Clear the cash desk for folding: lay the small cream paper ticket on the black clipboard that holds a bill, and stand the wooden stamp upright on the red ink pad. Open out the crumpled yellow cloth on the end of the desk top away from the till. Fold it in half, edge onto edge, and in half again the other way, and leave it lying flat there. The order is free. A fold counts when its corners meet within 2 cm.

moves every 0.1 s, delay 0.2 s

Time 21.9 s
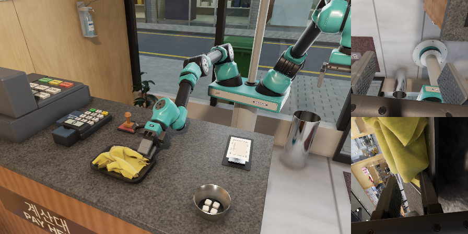C530 R469632411462547421520588543029 L626574418500600500417500556094

hold
R500500502501500499500
R500501503503500498500
R499501505505500498500
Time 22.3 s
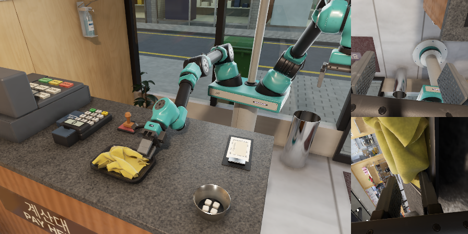C530 R469633411462547421520588543029 L626574418500600500417500556094

R502503507507500497500
R504502510508500496500
R506503511508500496500
R506502514508500496500
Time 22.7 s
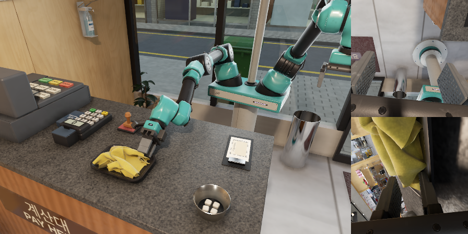C530 R470633414464555424524584549029 L626574418500600500417500556094

R507502517508500497500
R507501518507500497500
R507501517506500497500
R506501515505500497500
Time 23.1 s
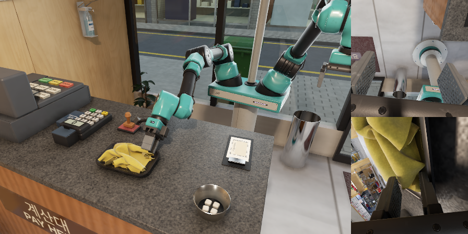C530 R472634419467564430527577557029 L626574418500600500417500556094

R505501511504500498500
R503500506503500499500
hold
hold
